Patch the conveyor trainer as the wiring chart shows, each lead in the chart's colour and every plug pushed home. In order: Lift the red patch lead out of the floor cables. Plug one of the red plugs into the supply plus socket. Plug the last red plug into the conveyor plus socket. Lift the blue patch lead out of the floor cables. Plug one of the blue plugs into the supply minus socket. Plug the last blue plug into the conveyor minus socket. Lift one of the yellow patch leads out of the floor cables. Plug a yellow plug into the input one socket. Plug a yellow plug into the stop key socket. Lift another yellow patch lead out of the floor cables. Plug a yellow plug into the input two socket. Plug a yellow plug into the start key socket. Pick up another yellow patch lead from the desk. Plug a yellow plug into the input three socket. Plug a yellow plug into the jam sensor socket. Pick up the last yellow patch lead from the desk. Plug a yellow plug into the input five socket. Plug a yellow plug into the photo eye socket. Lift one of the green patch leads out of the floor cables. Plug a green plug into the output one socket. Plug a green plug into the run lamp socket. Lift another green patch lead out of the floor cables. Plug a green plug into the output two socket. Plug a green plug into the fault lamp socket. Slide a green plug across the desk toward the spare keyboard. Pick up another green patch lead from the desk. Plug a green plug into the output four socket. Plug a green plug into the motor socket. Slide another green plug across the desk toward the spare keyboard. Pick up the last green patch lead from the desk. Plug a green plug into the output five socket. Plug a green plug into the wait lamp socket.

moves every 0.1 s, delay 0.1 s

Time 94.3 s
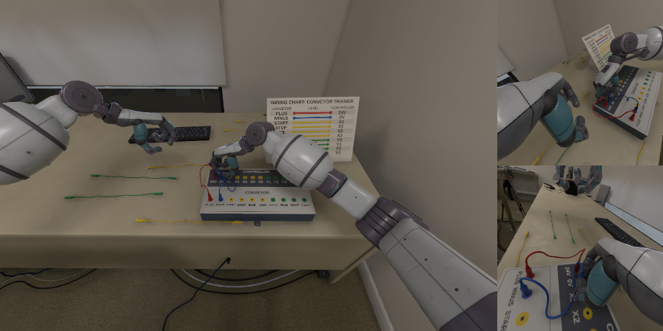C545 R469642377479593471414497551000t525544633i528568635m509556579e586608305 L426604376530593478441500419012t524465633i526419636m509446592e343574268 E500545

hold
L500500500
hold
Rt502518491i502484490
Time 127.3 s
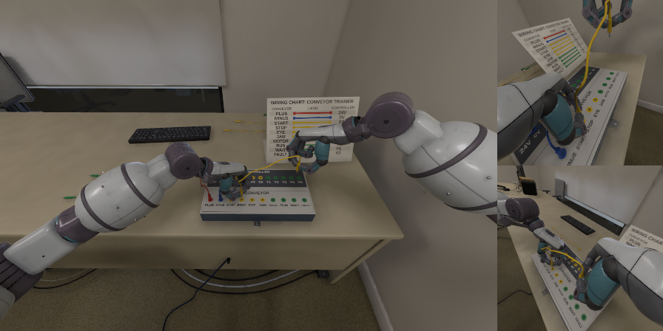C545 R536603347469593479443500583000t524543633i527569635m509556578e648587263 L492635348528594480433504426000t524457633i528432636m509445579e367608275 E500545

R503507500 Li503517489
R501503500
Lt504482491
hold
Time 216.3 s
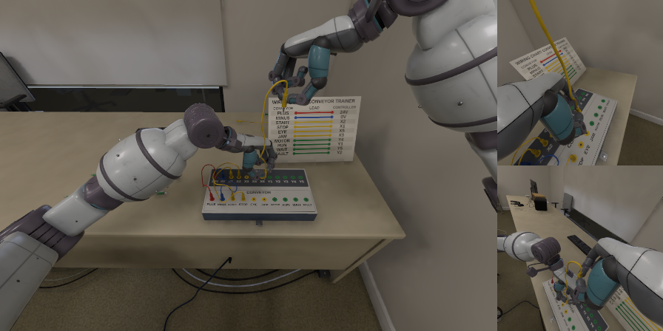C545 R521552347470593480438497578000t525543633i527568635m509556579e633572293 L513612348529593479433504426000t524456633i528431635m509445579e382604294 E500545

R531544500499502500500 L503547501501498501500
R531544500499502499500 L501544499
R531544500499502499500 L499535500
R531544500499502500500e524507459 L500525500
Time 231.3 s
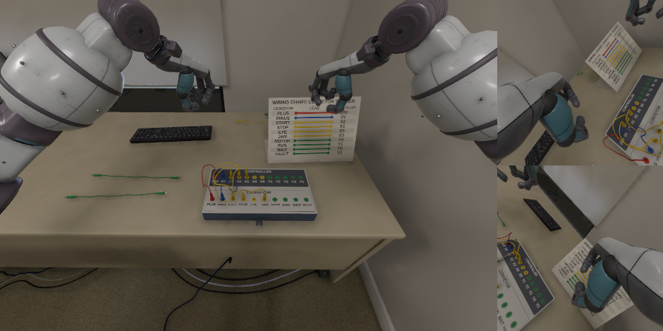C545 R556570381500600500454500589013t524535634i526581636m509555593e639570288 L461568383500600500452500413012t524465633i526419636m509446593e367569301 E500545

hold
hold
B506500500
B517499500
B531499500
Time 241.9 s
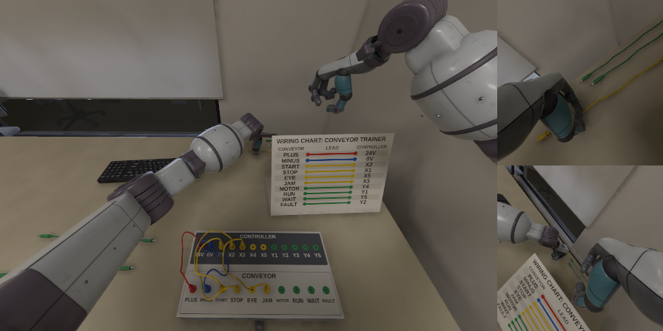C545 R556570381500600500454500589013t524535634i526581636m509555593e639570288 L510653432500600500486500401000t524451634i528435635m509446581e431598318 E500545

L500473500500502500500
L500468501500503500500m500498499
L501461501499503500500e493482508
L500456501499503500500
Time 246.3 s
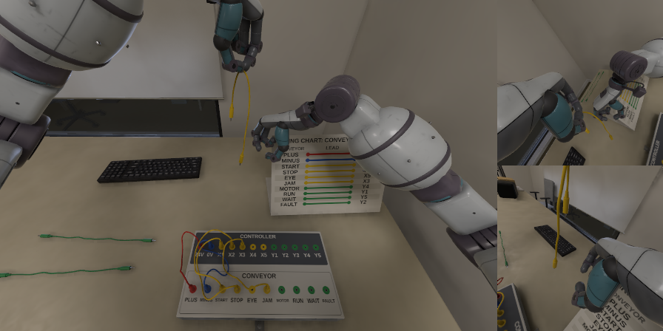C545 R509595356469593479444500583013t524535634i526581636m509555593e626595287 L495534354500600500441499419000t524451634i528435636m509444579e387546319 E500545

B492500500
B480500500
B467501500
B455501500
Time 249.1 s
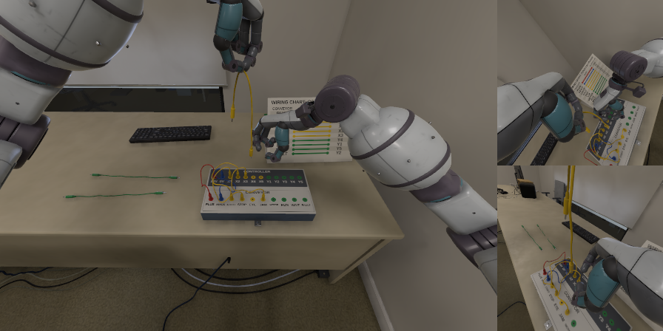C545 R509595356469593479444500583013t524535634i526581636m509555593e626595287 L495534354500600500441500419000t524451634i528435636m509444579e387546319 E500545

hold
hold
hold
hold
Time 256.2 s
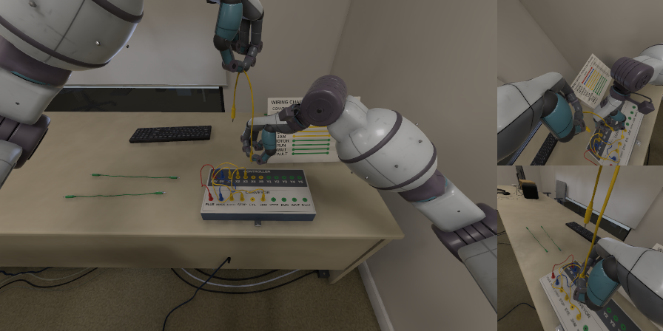C545 R499594351469593478444501583000t524543632i527569635m509554588e621597291 L495534354500600500441500419000t524451634i528435636m509444579e387546319 E500545

Rm500500496
Rm500500496
R502497500 L498501500
R504493499i502488494m500500496 L496502501499500499500
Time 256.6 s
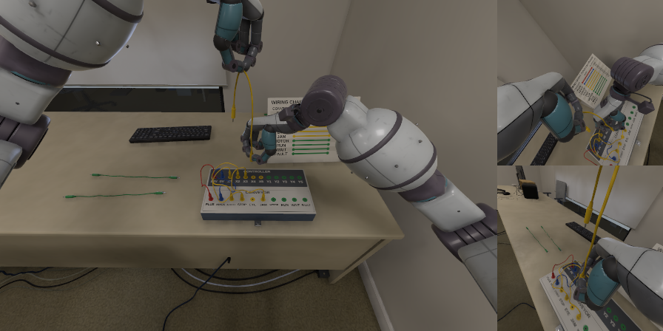C545 R500594351469593478444501583000t524543633i527569635m509554583e621597291 L495534354500600500441500419000t524451634i528435636m509444579e387546319 E500545

R507486498501499500500 L492505501498500497500
R510479497501497500500 L489507502498500496500
R514470496502496500500m500502499 L487510502497500495500
R517463495502496500500 L488513501496500495500
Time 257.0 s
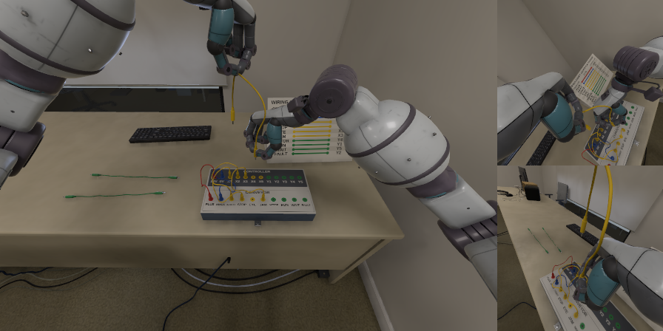C545 R503587350470593479442500581000t524543633i527569635m509554579e623594291 L491536355504600498441500419000t524451634i528435636m509444579e383549317 E500545

R519457495502496500500 L490517501495500494500
R517453495501496500500 L493519501495500492500
R512450496501496500500 L497523500494500491500
R507449497501497500500 L500525499494499491500
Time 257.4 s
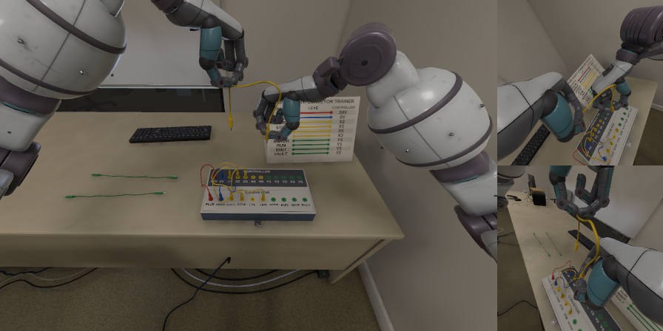C545 R511566347471594480437497578000t524543633i527569635m509556579e627583294 L488544355515598489441500419000t524451634i528435636m509444579e377560311 E500545

R500448499 L504526498494500492500
R495449499500499500500 L509524497494500493500
R491452499500499500500 L512521497495500494500
R490457500 L513518497497500494500
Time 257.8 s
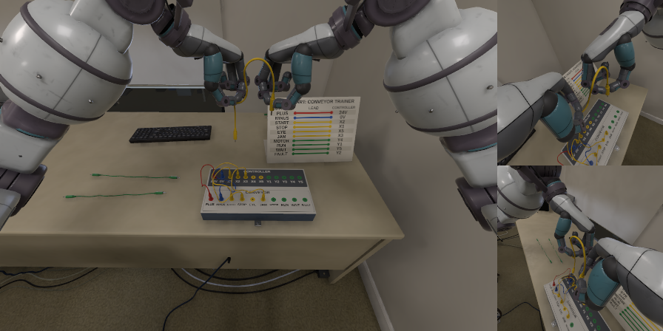C545 R510545347471594481436496576000t524543633i527569635m509556579e622571303 L492554353525595481441500419000t524451634i528435636m509444579e376570307 E500545

R490465500 L512515497498500496500
R492472500 L510512497498500497500
R495481500 L507508498498500498500
R497488501 L504505499499500498500
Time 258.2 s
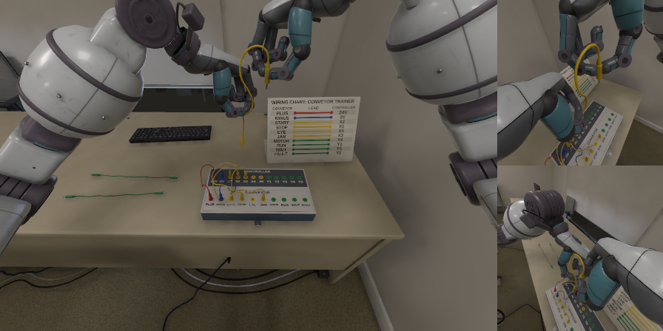C545 R506533347471594481435496576000t524543633i527569635m509556579e617563310 L496559352529593478441500419000t524451634i528435636m509444579e377575307 E500545

hold
hold
L500500500
hold
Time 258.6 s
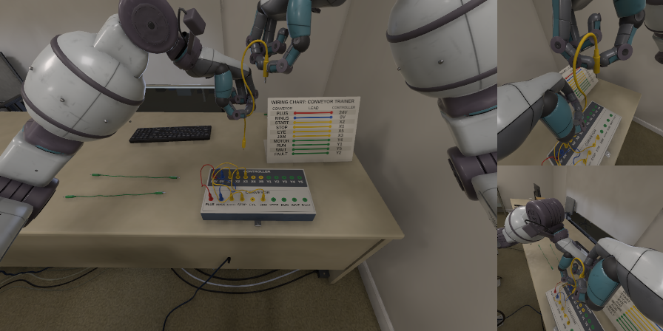C545 R506532347471594480435496576000t524543633i527569635m509556579e616563310 L497560352530593478441500419000t524451634i528435636m509444579e377576306 E500545

hold
hold
hold
hold
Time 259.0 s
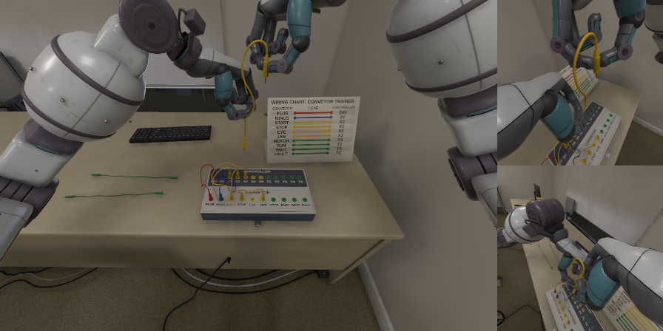C545 R506532347471594481435496576000t524543633i527569635m509556579e616563310 L497560352530593478441500419000t524451634i528435636m509444579e377576306 E500545

Rt503511495
hold
Lt500500498i500499498m500501504
Lt500508499i499490499m500500507
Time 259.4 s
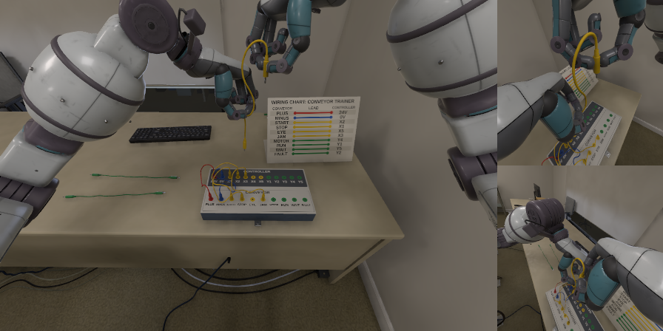C545 R506532347471594481435496576000t524543633i527568635m509556579e616563310 L497560352530593478441500419000t524451634i528435635m509444580e377576306 E500545

Lt500513501i498485500m500503510
Lt500512501i498487501m499501510
hold
hold
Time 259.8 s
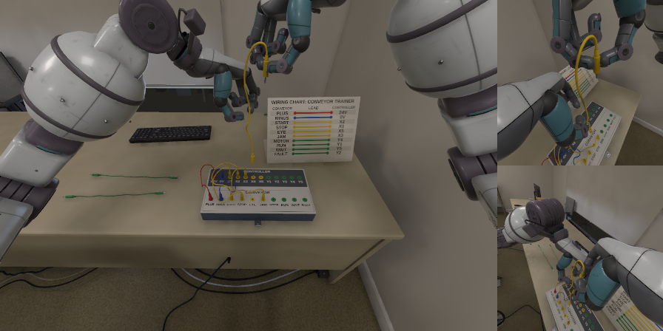C545 R506532347471594481435496576000t524543633i527568635m509556579e617563310 L497560352530593478441500419011t524464634i526420635m508446592e377576306 E500545

hold
hold
hold
L500502500
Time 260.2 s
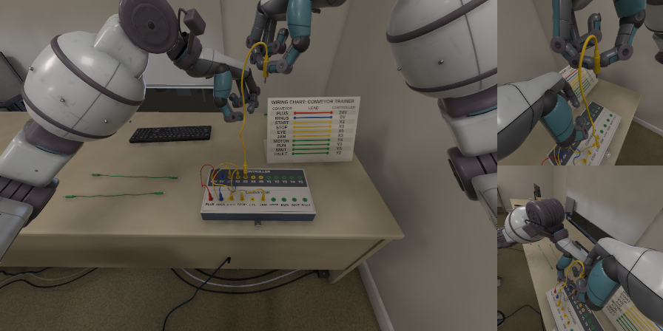C545 R506532347471594481435496576000t524543633i527568635m509556579e617563310 L497560352530593478441500419012t524465634i526419635m508446592e377576306 E500545

L499508499
L498515499
L497525499
L497533499e491514486
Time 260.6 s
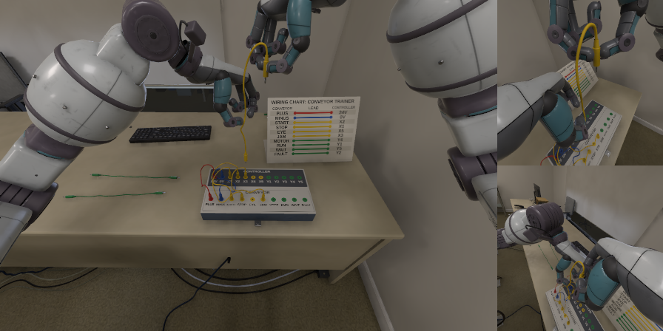C545 R506532347471594481435496576000t524543633i527568635m509556579e616563310 L496564352530593478441500419012t524465634i526419635m508446592e376578305 E500545

L497539498
L496542497
L495543497500499500500
L495541498
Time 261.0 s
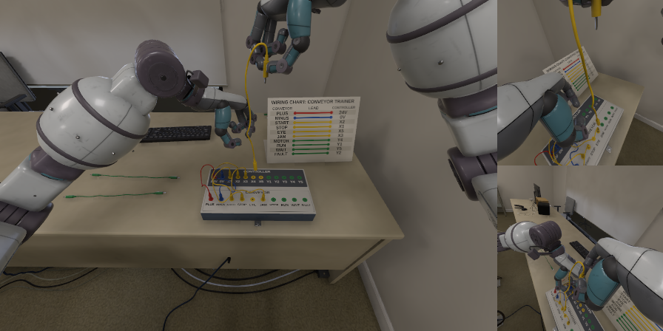C545 R506532347471594481435496576000t524543633i527568635m509556579e617563310 L495580351530593478441500419012t524465634i526419635m508446592e372585298 E500545

L496537499
L497531498500500501500
L498521499
L499512499
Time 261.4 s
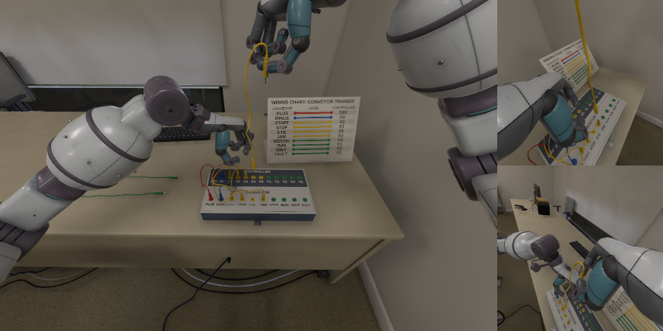C545 R506532347471594481435496576000t524543633i527568635m509556579e617563310 L493595350530593478441500419012t524465634i526419635m508446592e370592291 E500545

L500505500
hold
hold
hold
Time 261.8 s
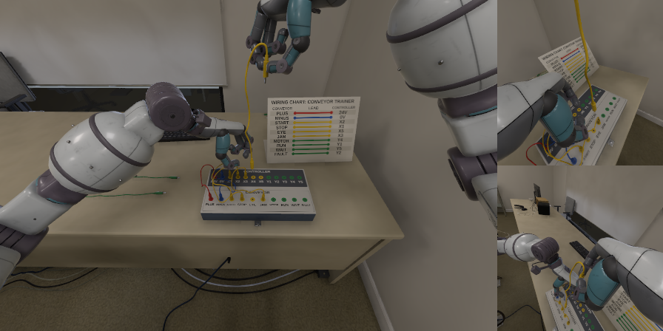C545 R506532347471594481435496576000t524543633i527568635m509556579e617563310 L493597350530593478441500419012t524465634i526419635m508446592e369593290 E500545

hold
hold
hold
Ri503488493
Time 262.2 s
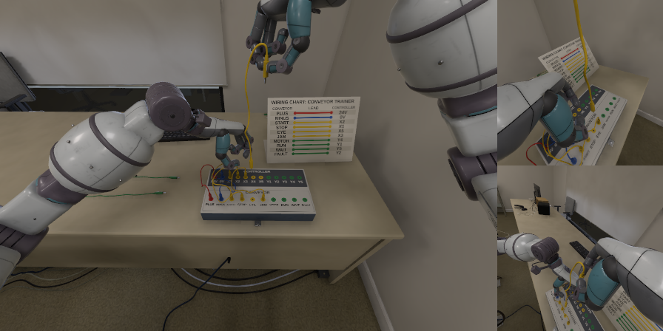C545 R506532347471594481435496576000t524543633i527568635m509556579e617563310 L493597350530593478441500419012t524465634i526419635m508446592e369593290 E500545

hold
hold
hold
hold
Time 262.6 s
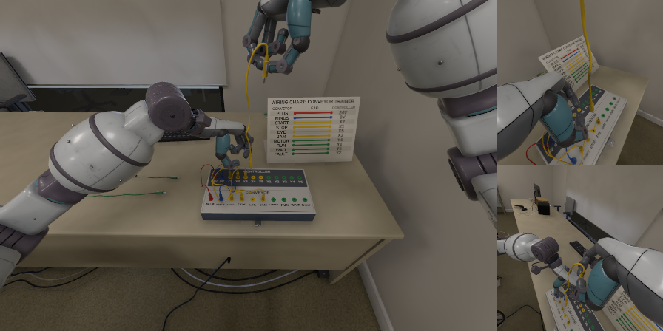C545 R506532347471594481435496576000t524543633i531568635m509556579e617563310 L493597350530593478441500419012t524465634i526419635m508446592e369593290 E500545

hold
L501500499
L504499498500500499500
L508498496501500498500
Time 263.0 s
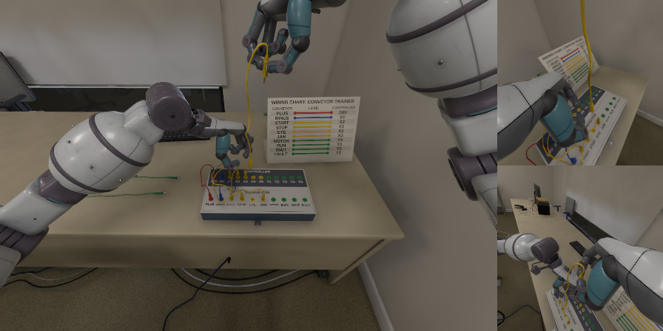C545 R506532347471594481435496576000t524543633i531568635m509556579e617563310 L493597350530593478441500419012t524465634i526419635m508446592e369593290 E500545

L511498494
Ri499488492 L513498493501500498500
L513498493501501498500
Rt504511496 L510499495
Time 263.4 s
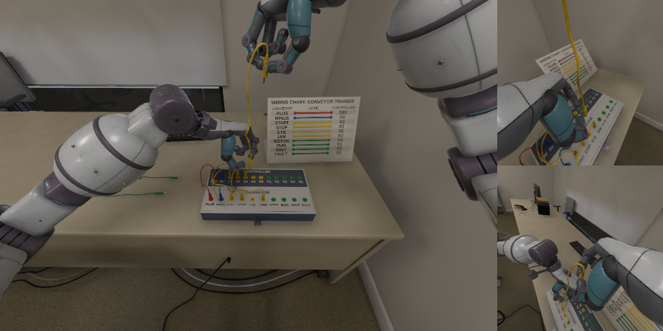C545 R506532347471594481435496576000t524543632i533567635m509556579e616563310 L499596347533592479441503419012t524465634i526419635m508446592e371595291 E500545

L506499497501500499500
Rt504509497i496490493m500500499
Rt503505499i495493496
Rt502504499i497495497
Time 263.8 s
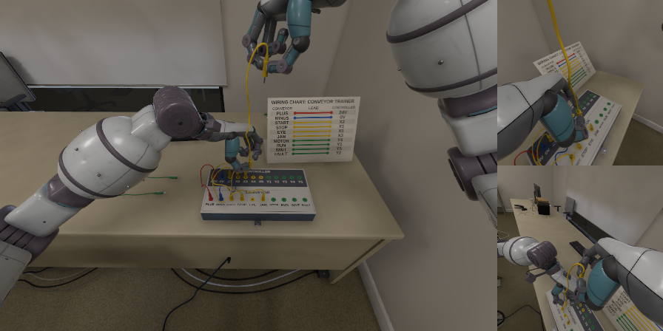C545 R506532347471594481435496576000t525543633i529568635m509556578e616563310 L500595346534592480441504419012t524465634i526419635m508446592e372596291 E500545

Ri501495497
Rt501506498
hold
Rt501506497
Rt501507497
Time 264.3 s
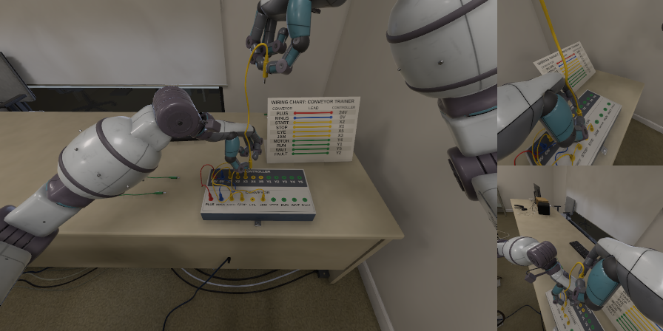C545 R506532347471594481435496576000t526542634i527568635m509556578e617563310 L500595346534592480441504419012t524465634i526419635m508446592e372596291 E500545

Ri501494496 Lt500497500i500502500
Ri501493496 L500500499t500494500i501505500
hold
Rt501507497 L499500499i501505500
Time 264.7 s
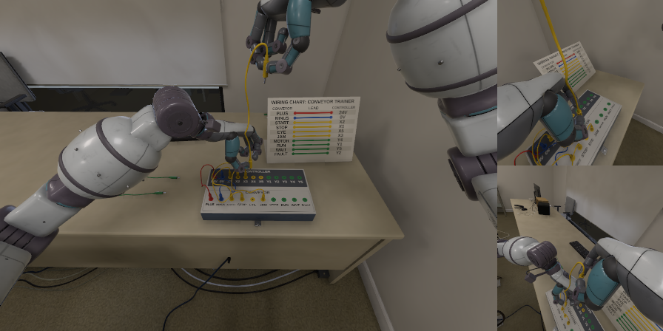C545 R506532347471594481435496576000t526542633i527568635m509556578e617563310 L500595346534592480441504419006t524461634i526422636m508446592e372596291 E500545

Rt501508497 Li500505500
Lt500499500i500505500
Ri502492496 Lt500497500i500505500
Lt500496500i501505500
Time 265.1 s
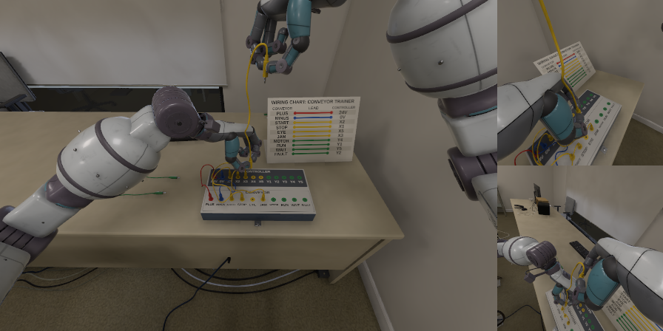C545 R506532347471594481435496576000t526543633i527568635m509556578e617563310 L500595346534592480441504419001t524458634i527427636m508446592e372596291 E500545

Rt501508496 Lt500500499i500501499
Rt501509496i501491495 Lt501496497i501504497m500500499
Lt501491495i501508495m501500496
Lt501488494i502511494
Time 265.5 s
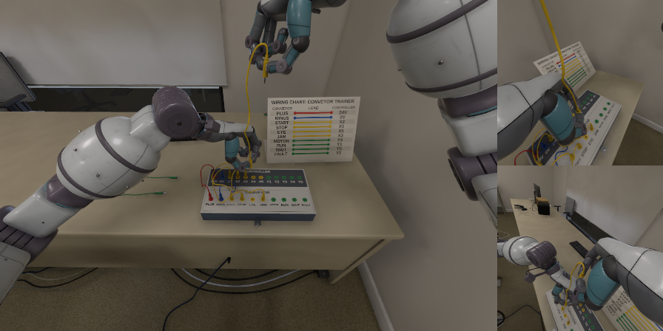C545 R506532347471594481435496576000t526543633i528568635m509556578e617563310 L500595346534592480441504419000t524457633i527430635m508446592e372596291 E500545

Lm500500496
Rt501510496 Lt502489495i502511494m500500496
Ri502490495 Lm500500496
Ri502490494 Lm500500496
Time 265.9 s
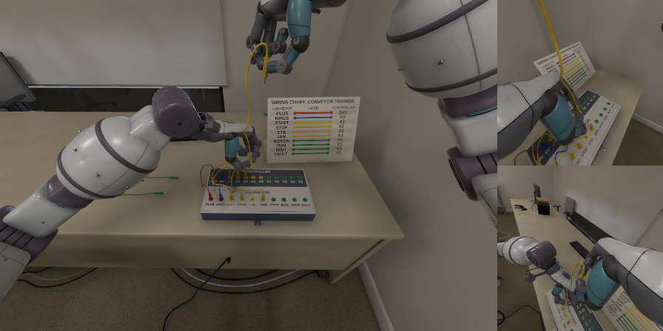C545 R506532347471594481435496576000t526543633i527568635m509556578e617563310 L500595346534592480441504419000t524456632i527430635m509446587e372596291 E500545

Lm500500496
R501500500t501513494i502488492m500500501 L501501500t502486494i503513493m500500496
R503504500t502516492i503485490 L502505502500502501500t502483492i503516491m500500497
R507511500t502517492i504484490 L503512505501503501500m500499497
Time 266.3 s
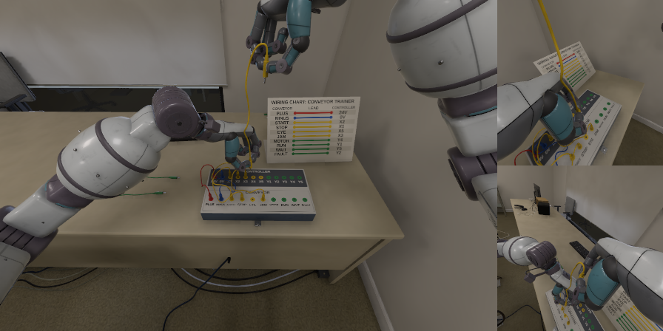C545 R506532347471594481435496576000t525543633i527568635m509556578e617563310 L500595346534592480441504419000t524456633i528430635m509446582e372596291 E500545

R513523500499501500500t502518491i504483489 L505523509502505501500t503483491i501517490
R519533500 L507534511502506502500m500499499
R525542501499502500500e528524470 L506545511501506502500e505512496
R528547501499502500500 L505551508501505501500
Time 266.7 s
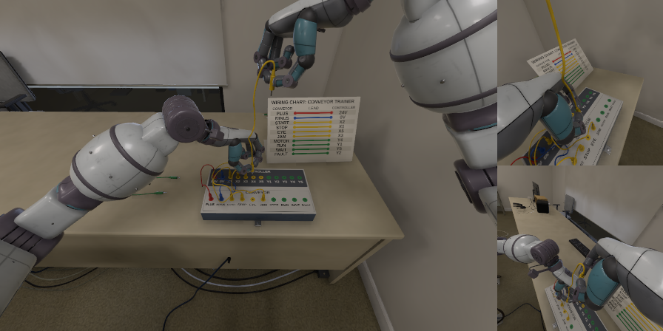C545 R511541347471594480436496577000t525543633i527568635m509556579e622569305 L502604349530593480436504423000t523455633i528430636m509445579e374599291 E500545

R529549500499502500500 L502553504
R528549499499502500500 L500550500
R528549500499502500500 L499541499
R528550500499502500500 L499531499
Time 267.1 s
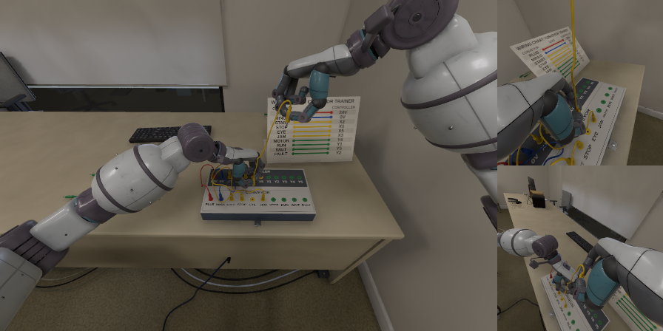C545 R524563347470593480439497579000t525543633i527568635m509556579e636581285 L503627352529593479432504427000t523455633i528430636m509444579e375607284 E500545

R529550501499502499500 L500521499
R529550500499503499500 L500513498
R529549500 L500506497
R528549500499502500500 L500502495
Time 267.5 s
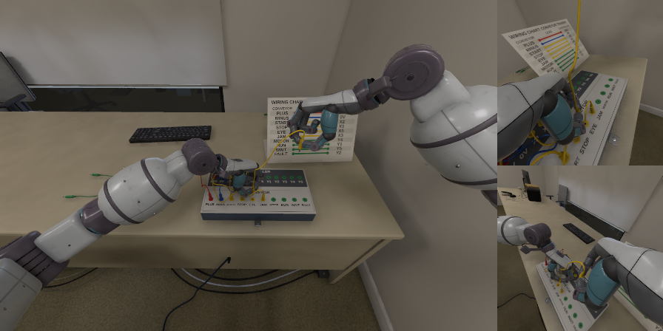C545 R534581347470593480441499581000t525543633i527568635m509556579e643586272 L503635351529593479432504426000t523455633i528430636m509444579e375610282 E500545

R526544500499502500500 L500500494
R522538500499502500500 L500500495500500501500
R516527500 L500500497
R509518500 L500500498
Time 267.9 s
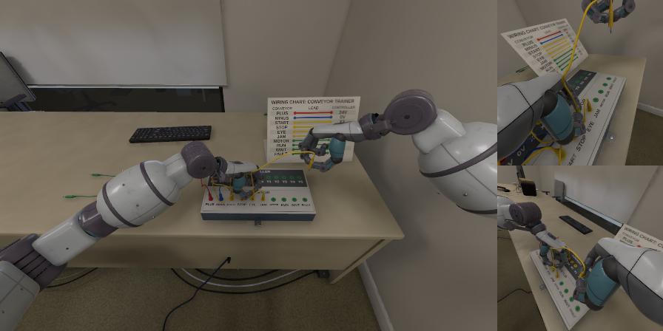C545 R545600347469593479444499583000t525543633i527568635m509556579e650589258 L503635349528594479432504426000t523455633i528430636m509444579e375610281 E500545

R504508501500501499500
hold
R500499500
hold
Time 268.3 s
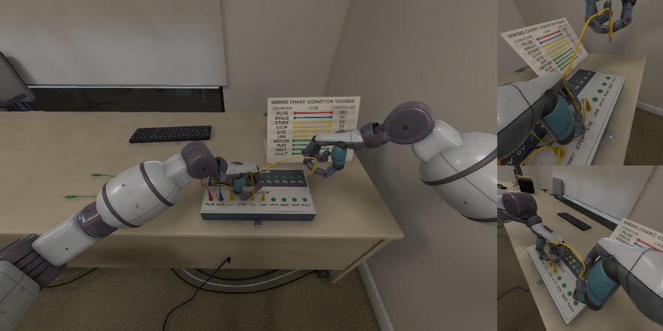C545 R547604347469593479444500583000t525543633i527568635m509556579e651589255 L503635349528594479432504426000t523455633i528430636m509444579e375610281 E500545

hold
hold
L500499499
L499498499501500499500
L499497499
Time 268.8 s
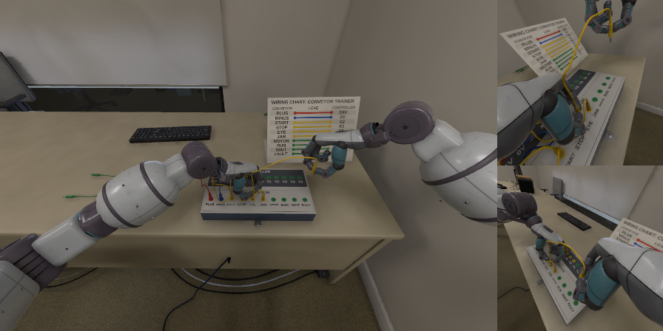C545 R547604347469593479444500583000t525543633i527568635m509556579e651589255 L503635348528594479432504426000t523455633i528430636m509444579e375610281 E500545

L499496499501500499500
L500496499501500499500
L500498499
L500499499501500500500
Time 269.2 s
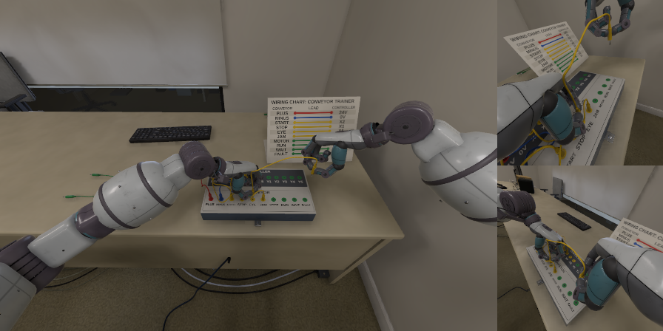C545 R547604347469593479444500583000t525543633i527568635m509556579e651589255 L503634348530594481433506426000t523455633i528430636m509444579e374610280 E500545

hold
hold
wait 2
L500501500
L500502500
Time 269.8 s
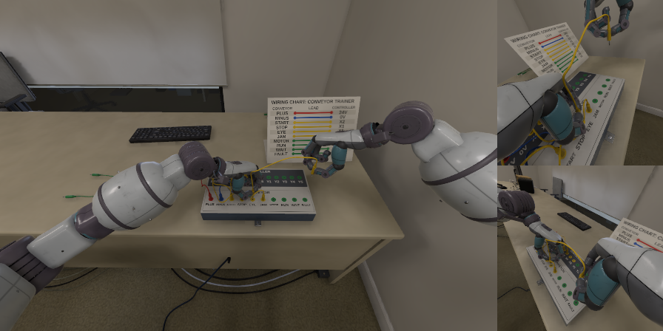C545 R547604347469593479444500583000t525543633i527568635m509556579e651589255 L503634348530594482433507426000t523455633i528430636m509444579e374610280 E500545

L500504500
L500504500500500501500
L500504499
L501504500
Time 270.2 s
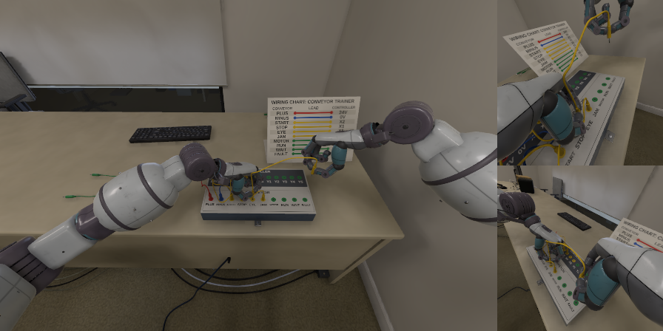C545 R547604347469593479444500583000t525543633i527568635m509556579e651589255 L503635348529594481433506426000t523455633i528430636m509444579e374610280 E500545

L500506500
L500506500
L500506500t504482491i504518489
L500506500
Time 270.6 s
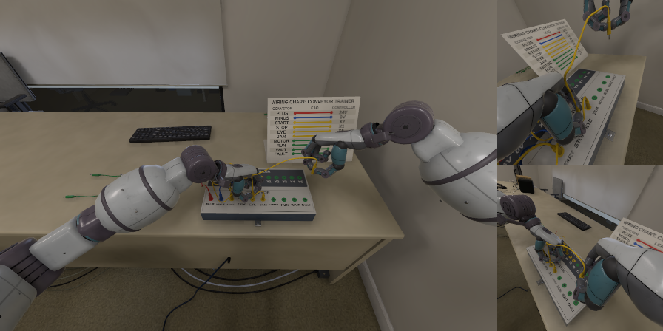C545 R547604347469593479444500583000t525543633i527568635m509556579e651589255 L503637348529594482433506426000t523455633i527430636m509444579e374611279 E500545

L500507500
L500509500
L500509500
L500510499
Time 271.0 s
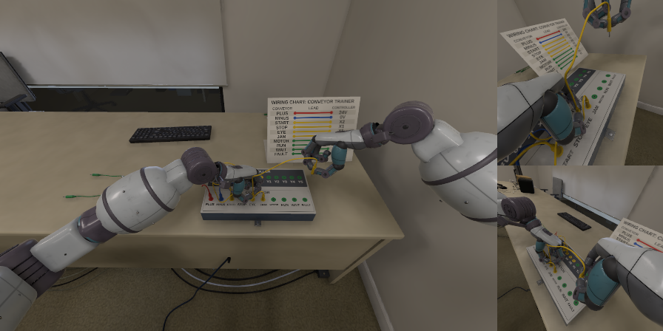C545 R547604347469593479444500583000t525543633i527568635m509556579e651589255 L503639348529594482433507426000t523455633i527430636m509444579e374612279 E500545

L500511499
L500513499
L500514499
L500501501500500500500
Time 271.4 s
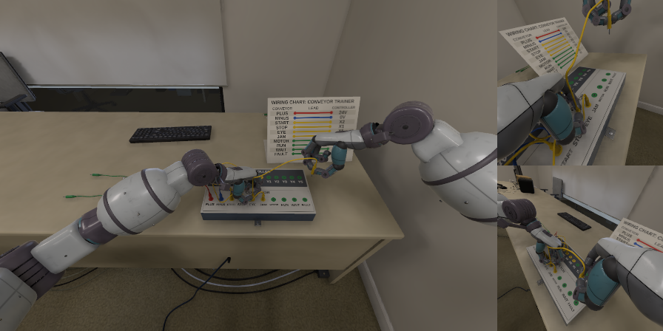C545 R547604347469593479444500583000t525543633i527568635m509556579e651589255 L503640348529594482433507427000t524456632i527430635m509444579e374612278 E500545

L500500500
hold
R500500500
hold
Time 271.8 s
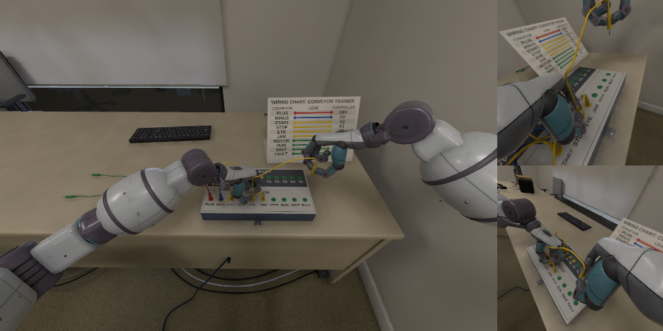C545 R547604347469593479444500583000t525543633i527568635m509556579e651589255 L503640348529594482433507426000t523456633i527430636m509444579e374612278 E500545

hold
Li504518489
L500501499499500500500t503485492i503514491m500500502
Lt502496497i501503496m500501507
Lt501507500i499492499m500501511
Lt501509501i499489500m500500507
